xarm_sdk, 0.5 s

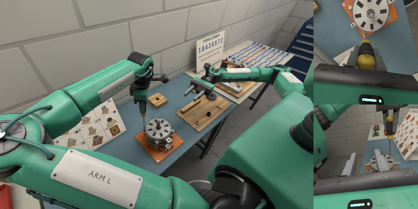R 435 -63 238, -21 98 -5, 98 21 0, 42. L 506 161 237, 1 2 -100, -80 60 1, 31. Base. Camera 112 369 700, 57 -41 -71, -58 -82 1
right.set_servo_cartesian([435.2, -63.5, 238.2, -176.3, -86.8, 98.6])
right.set_gripper_position(327)
left.set_servo_cartesian([505.9, 160.8, 237.2, 179.7, 1.1, -127.1])
left.set_gripper_position(243)
base.move(0.0, 0.0, 0.0)

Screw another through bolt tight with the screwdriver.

right.set_servo_cartesian([435.4, -63.4, 237.9, -177.1, -86.9, 99.3])
left.set_servo_cartesian([505.2, 161.1, 234.3, 179.5, 0.7, -190.7])
left.set_gripper_position(3)
base.move(0.0, -0.1, 0.0)
